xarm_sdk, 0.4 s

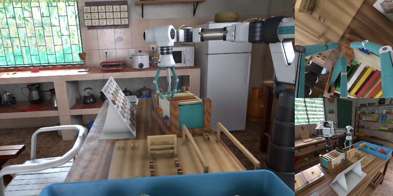R 547 -237 222, 0 3 -100, -30 -95 -3, 35, tips 0 -24 200, 21 12 200, -21 12 200. Base. Camera 1018 672 496, -36 -90 -26, -92 38 -4
arm.set_servo_cartesian([547.1, -236.6, 221.6, -178.5, 0.7, -17.5])
arm.set_gripper_position(171)
arm.move_thumb(0.0, -23.9, 199.5)
arm.move_index(20.8, 11.9, 199.7)
arm.move_middle(-20.9, 12.2, 200.1)
base.move(0.0, 0.0, 0.0)

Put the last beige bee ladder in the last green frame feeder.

arm.set_servo_cartesian([614.7, -142.9, 215.1, -179.4, 0.4, -19.0])
arm.set_gripper_position(172)
arm.move_thumb(0.0, -24.0, 199.5)
arm.move_index(20.8, 12.0, 199.7)
arm.move_middle(-21.0, 12.3, 200.0)
base.move(0.0, 0.2, 0.0)
